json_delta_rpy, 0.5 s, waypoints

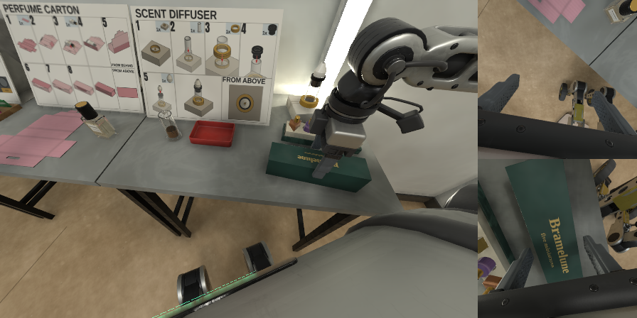R 264 -273 64, -1 0 -100, -82 57 0, 77. L 432 367 255, 0 0 -100, 0 -100 0, 110. Base. Head -20 52. Camera 111 -26 347, 58 -21 -78, -34 -94 0

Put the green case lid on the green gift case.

{"right": {"position": {"x": 1.3, "y": -0.3, "z": -19.4}, "rotation": {"roll": 0.4, "pitch": 0.1, "yaw": 0.5}}, "left": {"position": {"x": 0.0, "y": 0.0, "z": 0.1}}, "head": {"pan": 0.1, "tilt": 0.0}}
